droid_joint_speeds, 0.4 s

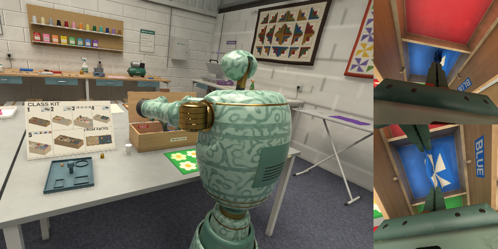R joints 92 13 -91 63 112 -86 -13, 616 -49 882, 10 17 -98, 99 -5 10, 2. L joints 92 16 -91 63 115 -81 -25, 621 54 883, 9 -28 -96, 99 -4 10, 2. Torso joints 282. Base. Camera -518 680 1368, 78 -54 -31, -54 -83 10

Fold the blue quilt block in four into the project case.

[-0.10, 0.00, -0.01, -0.01, 0.07, -0.04, -0.01, 1.00, -0.10, 0.00, -0.01, 0.00, 0.08, -0.04, 0.01, 1.00, 0.000, 0.000, 0.000, 0.000]
